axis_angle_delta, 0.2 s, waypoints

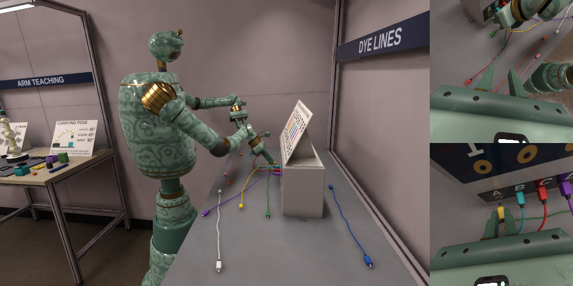R 543 13 71, 58 -18 -79, -31 -95 -1, 13. L 441 231 205, 16 -59 -79, -97 -26 -1, 30. Base. Camera 182 -1105 528, 6 96 -28, 99 -8 -8

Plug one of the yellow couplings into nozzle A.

right position: 0.5 -0.2 -0.2; rotation: -0.41 0.91 0.10 0.1; gripper: 0.0
left position: 0.0 0.0 0.0
base: 0.0 0.0 0.0
